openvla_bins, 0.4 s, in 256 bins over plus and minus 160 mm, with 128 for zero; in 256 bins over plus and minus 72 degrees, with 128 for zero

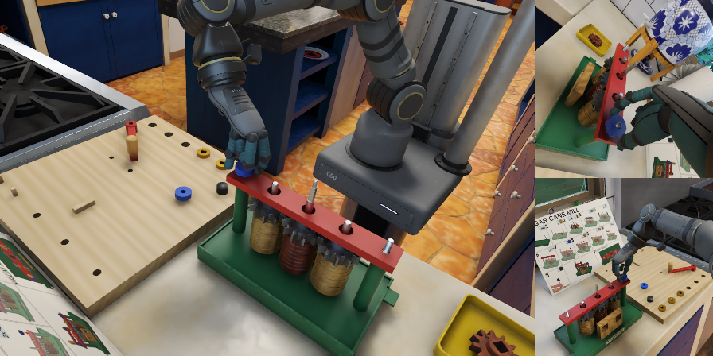R -34 -18 527, -12 79 61, 54 56 -63, 8, tips -4 25 105, 29 53 105, 5 37 62. Base. Camera 471, 11 -79 -61

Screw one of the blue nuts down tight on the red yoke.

128 128 128 128 128 128 0 135 131 128 124 124 126 128 128 128 128 128 128
